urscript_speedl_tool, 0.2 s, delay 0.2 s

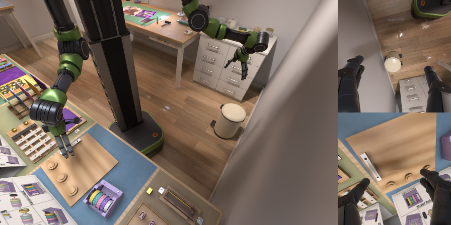R -444 652 348, 1 97 -26, 58 -21 -78, 109, tips 0 -64 145, 12 62 147, -12 63 147. L 448 593 867, 0 100 0, -59 0 81, 126, tips 0 75 145, 12 -74 147, -12 -74 147. Base. Camera 761, 2 76 65, 100 -3 0

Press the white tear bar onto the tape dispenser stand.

speedl(in_tool([0.010, -0.070, 0.038, 0.27, 0.27, -0.53]), a=5) # right
rq_move(33) # right
set_thumb([0.000, 0.000, 0.000]) # right
set_index([0.000, 0.000, 0.000]) # right
set_middle([0.000, 0.000, 0.000]) # right
speedl(in_tool([0.000, 0.000, 0.000, 0.00, 0.00, 0.00]), a=5) # left
rq_move(0) # left
set_thumb([0.000, 0.000, 0.000]) # left
set_index([0.000, 0.000, 0.000]) # left
set_middle([0.000, 0.000, 0.000]) # left
set_base([0.000, 0.000, 0.00])
